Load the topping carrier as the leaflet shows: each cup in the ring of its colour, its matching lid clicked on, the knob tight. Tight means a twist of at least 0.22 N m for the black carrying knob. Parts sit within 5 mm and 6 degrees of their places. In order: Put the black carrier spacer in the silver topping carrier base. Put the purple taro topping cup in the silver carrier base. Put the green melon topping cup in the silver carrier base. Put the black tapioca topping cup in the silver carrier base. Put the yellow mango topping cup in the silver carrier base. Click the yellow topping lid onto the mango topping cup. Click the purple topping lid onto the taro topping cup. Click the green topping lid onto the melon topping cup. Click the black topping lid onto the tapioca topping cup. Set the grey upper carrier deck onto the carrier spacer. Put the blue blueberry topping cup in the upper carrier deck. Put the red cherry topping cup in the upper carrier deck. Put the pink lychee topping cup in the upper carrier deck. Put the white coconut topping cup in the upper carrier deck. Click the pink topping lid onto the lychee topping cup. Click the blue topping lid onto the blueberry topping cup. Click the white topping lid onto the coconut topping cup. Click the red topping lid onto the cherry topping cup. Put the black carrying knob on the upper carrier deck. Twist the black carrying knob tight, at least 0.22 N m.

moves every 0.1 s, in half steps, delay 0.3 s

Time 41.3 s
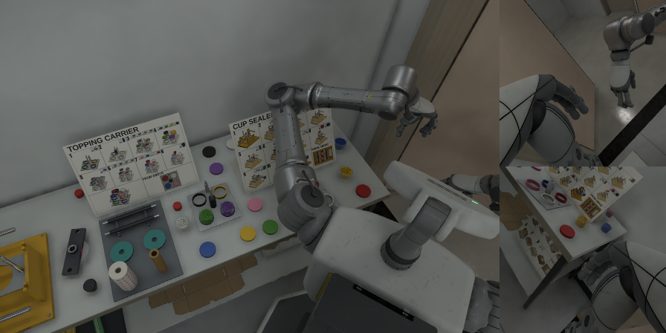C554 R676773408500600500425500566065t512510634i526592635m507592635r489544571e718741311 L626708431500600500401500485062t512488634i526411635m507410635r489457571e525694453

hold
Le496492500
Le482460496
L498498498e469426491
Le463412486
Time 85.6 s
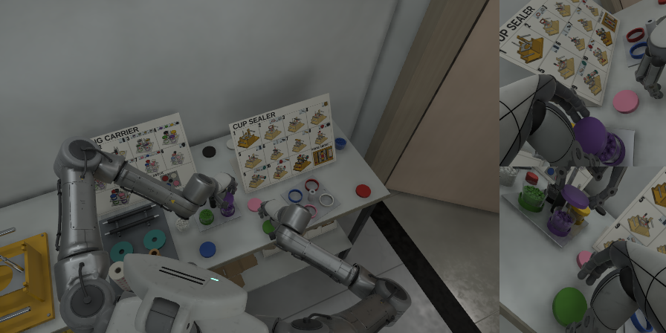C554 R517793395499600501448499585066t512510634i526592635m507591636r489544571e596758314 L477776412500600501452501412055t512489634i526418636m507418635r489456567e384687387

L500524498t499496499e510518503
Rt501504500i499496500m500496500 L500518498t499496500
Rt501506500i499495500m500495500 L500516500t499496500
Ri500495500 L498514500t499495500
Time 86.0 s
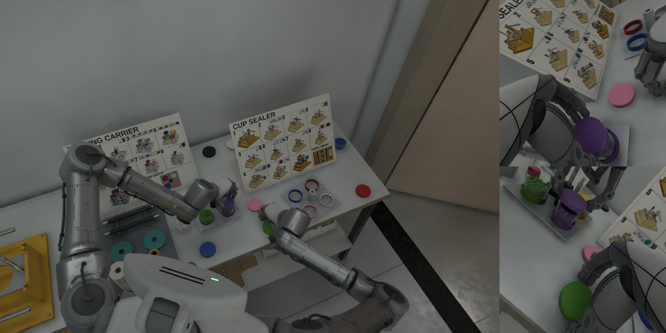C554 R517798394499600501448499585066t512509634i526592635m507591635r489544571e595760313 L477783412500600501453501412055t512489634i526418636m507418635r489456567e385693387

Ri500495500m500495500 L500512500t499495500
Ri500495500m500495500 L500508498t499495500
Rt501506500i500495500m500495500 Lt499496500
Ri500495500m500495500 Lt499495500
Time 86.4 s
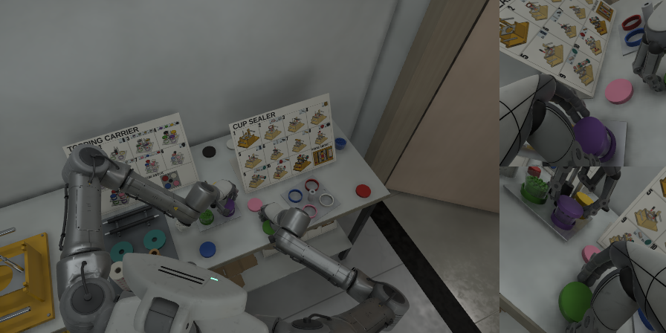C554 R517798394500600501447499585062t512509634i525587635m507588635r489544571e594759313 L477786412500600501452501412055t512489634i526418636m507418635r489456567e385696388

Ri500495500m500495500 L498502500t499495499
Rt500502500i499500500m500495500 Lt499495499
Ri500501500m500495500 Lt499495500
Rt500505501i500498500m499499500 Lt499496500
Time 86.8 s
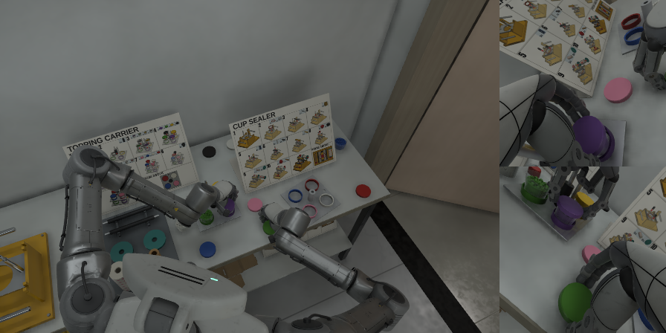C554 R517798394500600501447499585057t512510634i526582635m507584635r489544571e594759313 L477787412500600502452502412055t512489634i526419636m507418635r489456567e385697388

Rr500500498 Lt499495500
Rr500500497 Lt499495500
Rt500506500 L500500498t499498500i500501500m500501500
L500496498t500501500i500501500m500501500
L498494498i500499500m500499500
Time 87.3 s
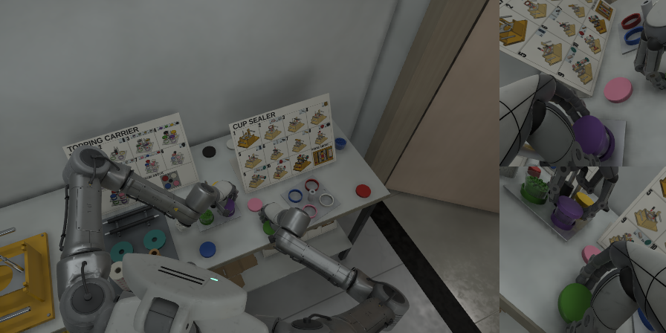C554 R517797394500600501447499585055t512510634i526581636m506582636r489544570e594759313 L477788412500600502452502412055t512489634i526418636m507418635r489456567e385697388

L498494500t500501500
L500492500t500501500i500498500m500498500
L500492500i500498500m500498500
L500492500t499504500i500495500m500495500
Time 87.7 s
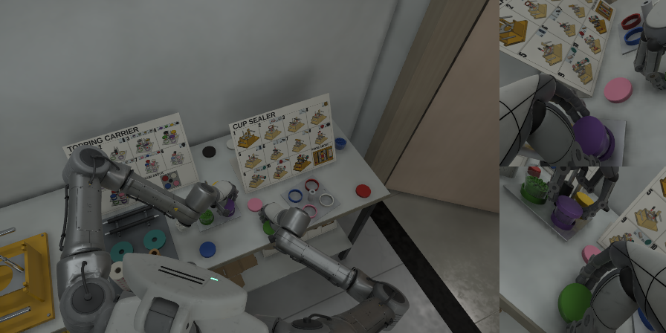C554 R517797394500600501448499585055t512510634i526581636m506582636r489544568e594759313 L477787412500600501453501412057t512490634i526418636m507417635r489456567e385697388

Rt500505499m501499499r500501499 L500490500i500492500m500492500r500501502
L500480498t500502500i500492500r500501503
L500468498t500499500r500501503
L498450500t500497500i500498500r500500502e498454498
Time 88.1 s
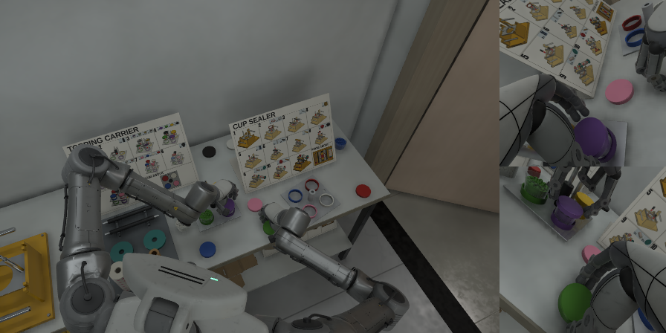C554 R517797394500600501448499585055t512510634i526581636m506582636r489544568e594759313 L477786412500600501452502412063t512492634i526414636m507414635r489456567e385696387

L498430502500498500500t501497500m499500500e501440494
R500502498 L495414511500494500500r500500501e497430490
R500498498 L489410529500490502500e493428487
R496488498 L482422552500488502500t500499500e495436487
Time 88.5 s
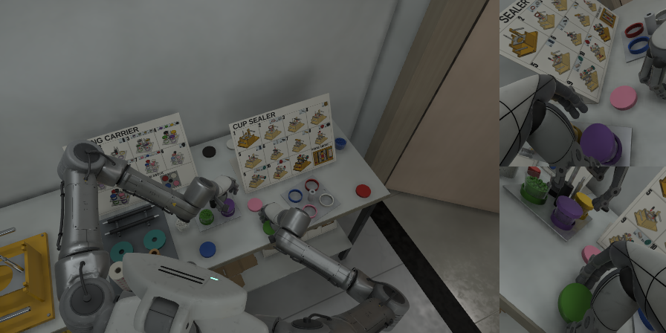C554 R517798395499600501448499585055t512510633i526581636m507582635r489545567e594759312 L477778412501600502453502412068t512492634i526408636m507408635r489457570e384690387

R490474499 L478444574500486500500e499458492
R478456502500498500500 L472472587500484500500e504480496
R459440504500496500500 L471500595500482500500e511506505
R445430506500490500500 L471524597502482500500e517526512
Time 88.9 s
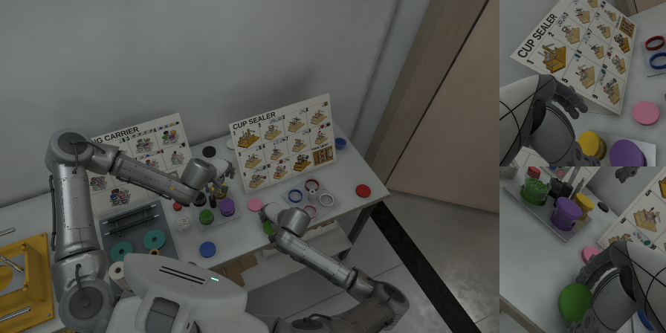C554 R517796394499600501448499585055t512511633i526581636m507583635r489545567e595759313 L475761420500600502459501409067t512491634i526408636m506408635r489457571e383676384

R435420509500484500500 L469538597502480500500e521534514
R424420510500482500500 L468544591502480500500
R418422511500482500500 L468548587502482500500
R412428512500480500500 L470550587504482500500
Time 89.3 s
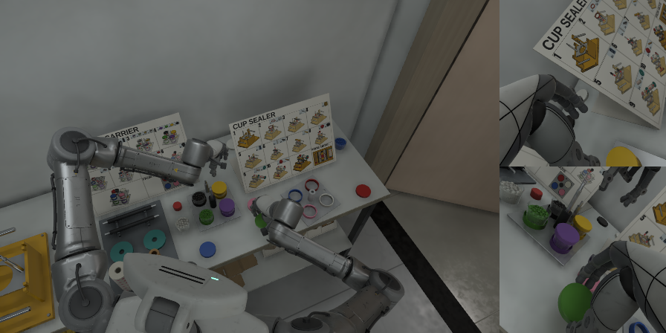C554 R508784396499600501443498582055t512511633i526581636m507583635r489545567e592756321 L469762441500600501471501404066t512490634i526408636m506408635r489457571e384675385

R408434512500480500500 L466556587504480500500e538556516
R404446514500480500500 L467558585502480500500
R400460513500480500500 L471558585502482500500
R400484513500482502500 L473554578504484500500
